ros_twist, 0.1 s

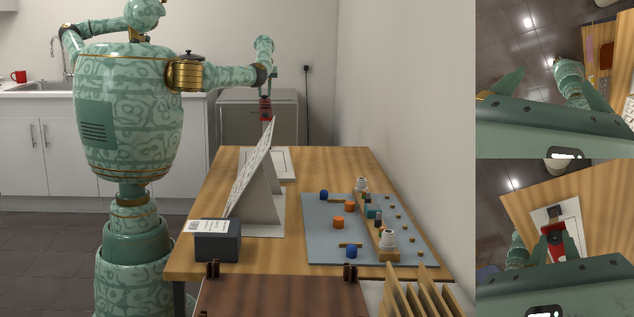R 622 -219 266, 0 0 -100, 44 -90 0, 29. L 394 295 369, 0 0 -100, 0 -100 0, 110. Base. Camera -1246 -1285 609, 80 52 -28, 54 -84 -2

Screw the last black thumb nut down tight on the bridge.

right_twist: {linear: {x: 0.000, y: -0.001, z: -0.010}, angular: {x: 0.00, y: 0.00, z: 0.00}}
right_gripper: {position: 0.000}
left_twist: {linear: {x: 0.000, y: 0.000, z: 0.000}, angular: {x: 0.00, y: 0.00, z: 0.00}}
left_gripper: {position: 0.110}
cmd_vel: {linear: {x: 0.000, y: 0.000}, angular: {z: 0.00}}
